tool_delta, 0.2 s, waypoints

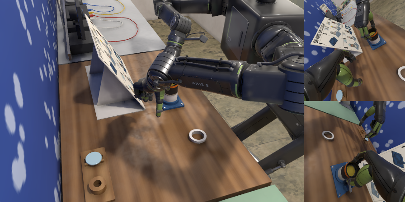R 69 563 827, 0 100 -1, -49 0 -87, 52, tips 16 11 124, 24 79 125, 6 77 125, -10 43 56, -22 42 51. L 2 514 628, 0 100 0, 40 0 -92, 66, tips 15 -6 124, 24 -87 126, 7 -88 125, -10 -40 66, -21 -39 59. Base. Camera 658, 0 62 78, 100 0 0

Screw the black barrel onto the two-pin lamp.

R500499502501499520485t501521497i499490499m500489498r500500500l500500500 L500500500500500500501t500500500i500500500m500500500r500499500l500500499 B500500500
